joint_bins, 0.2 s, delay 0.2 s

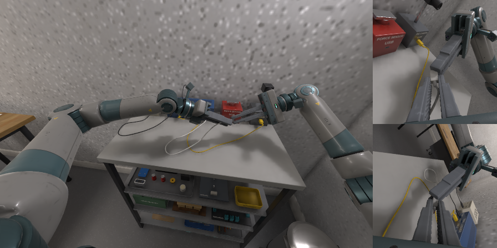R joints 68 21 -44 70 -61 90 -116, 653 -3 122, -33 86 -39, 44 51 74, 10. L joints 79 48 -75 118 -98 33 53, 631 27 115, 38 -83 -41, -48 -55 68, 15. Torso joints 562. Base. Head 20 36. Camera 138 30 452, 76 27 -60, 33 -94 0

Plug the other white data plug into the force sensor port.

128 128 128 128 128 128 128 41 128 128 128 128 128 128 128 0 128 128 128 128 128 128
